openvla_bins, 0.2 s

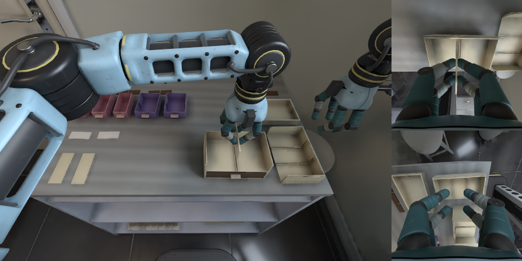R 336 -23 480, -1 61 79, -4 79 -61, 24, tips 19 -20 131, 19 20 131, -19 20 131, -19 -20 131. L 104 9 467, 1 60 80, 100 0 -1, 0, tips 19 6 131, 19 -7 131, -19 -7 131, -19 6 131. Base. Head 0 53. Camera 536, 0 -60 -80

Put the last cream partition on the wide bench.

128 128 128 128 128 128 55 128 128 128 128 128 128 128 128 128 128 128 128 98 129 129 128 128 128 1 128 128 128 128 128 128 128 128 128 128 128 128 128 128 128 128 128
